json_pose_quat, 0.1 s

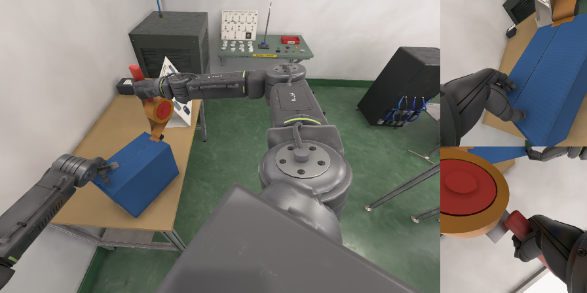R 663 -381 447, 93 -37 -4, 35 90 -25, 0, tips 1 41 93, 17 31 74, 5 28 66, -7 23 67, -17 29 73. L 610 -106 242, 0 0 -100, -91 41 0, 49, tips 11 -10 104, 18 -70 105, 4 -73 105, -10 -74 102, -24 -75 92. Base. Head -55 50. Camera 97 -67 791, 37 -53 -77, -82 -57 0
{"right": {"position": [0.663, -0.381, 0.447], "rotation": [0.658, 0.044, 0.720, -0.217], "gripper": 0.000, "thumb": [0.001, 0.041, 0.093], "index": [0.017, 0.031, 0.074], "middle": [0.005, 0.028, 0.066], "ring": [-0.007, 0.023, 0.067], "little": [-0.017, 0.029, 0.073]}, "left": {"position": [0.610, -0.106, 0.242], "rotation": [0.001, 0.544, -0.839, 0.002], "gripper": 0.049, "thumb": [0.011, -0.010, 0.104], "index": [0.018, -0.070, 0.105], "middle": [0.004, -0.073, 0.105], "ring": [-0.010, -0.074, 0.102], "little": [-0.024, -0.075, 0.092]}, "base": [0.000, 0.000, 0.000], "head": [-0.964, 0.871]}

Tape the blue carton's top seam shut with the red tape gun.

{"right": {"position": [0.663, -0.365, 0.453], "rotation": [0.655, 0.030, 0.717, -0.237], "thumb": [0.007, 0.065, 0.079], "index": [0.015, 0.025, 0.068], "middle": [0.004, 0.025, 0.063], "ring": [-0.006, 0.021, 0.063], "little": [-0.013, 0.024, 0.067]}, "left": {"position": [0.609, -0.105, 0.236], "rotation": [0.001, 0.545, -0.839, 0.001], "gripper": 0.055, "thumb": [0.013, -0.005, 0.105], "index": [0.018, -0.073, 0.105], "little": [-0.023, -0.076, 0.092]}}
